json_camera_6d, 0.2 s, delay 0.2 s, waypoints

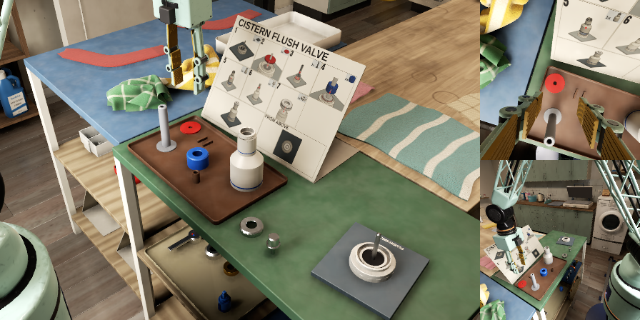R -134 -206 1279, 0 79 61, 79 38 -49, 64. Camera 793, 0 -79 -61
{"arm": {"position": [-0.134, -0.206, 1.279], "rotation": [0.618, -0.481, 0.621, 0.786, 0.378, -0.489], "gripper": 0.064}}

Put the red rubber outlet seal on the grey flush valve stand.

{"arm": {"position": [-0.135, -0.177, 1.309], "rotation": [0.367, -0.572, 0.733, 0.930, 0.227, -0.289], "gripper": 0.064}}
